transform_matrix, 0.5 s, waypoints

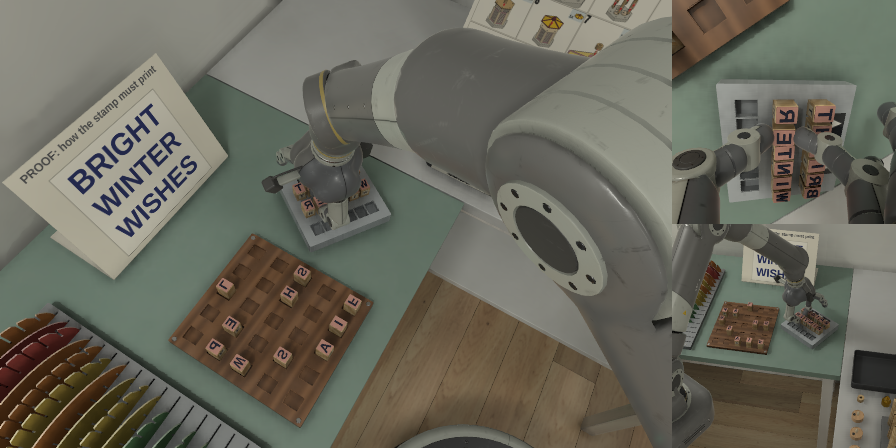R 689 33 48, 17 -1 -98, 98 -9 17, 17, tips 0 -22 175, 30 95 176, 0 19 177, -30 95 176. Camera 310 263 749, 40 -28 -87, -51 -86 5
matrix: 0.089 0.981 0.174 0.689 0.996 -0.088 -0.013 0.033 0.002 0.175 -0.985 0.048; gripper: 0.017; thumb: 0.000 -0.022 0.175; index: 0.030 0.095 0.176; middle: 0.000 0.019 0.177; ring: -0.030 0.095 0.176

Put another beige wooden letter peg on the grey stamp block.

matrix: 0.089 0.993 0.082 0.694 0.996 -0.089 -0.006 0.032 0.002 0.083 -0.997 0.068; gripper: 0.026; thumb: 0.000 -0.026 0.175; index: 0.030 0.099 0.174; middle: 0.000 0.023 0.178; ring: -0.030 0.099 0.174
